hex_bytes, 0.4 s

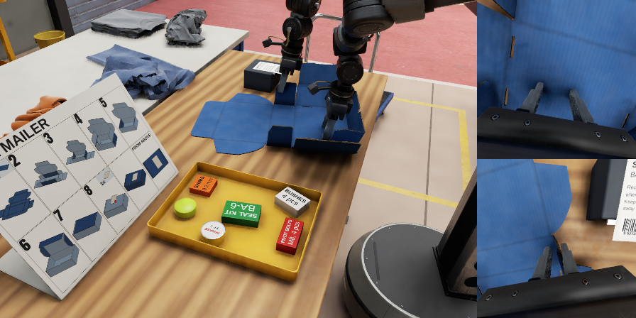R 147 567 1172, -18 98 3, 15 0 99, 20. L 273 619 978, -17 98 3, 15 0 99, 50. Base. Camera 635, 0 60 80, 100 0 0

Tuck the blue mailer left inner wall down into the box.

8017F88067F87EB7FFDFE8008008008008008008AA800800800
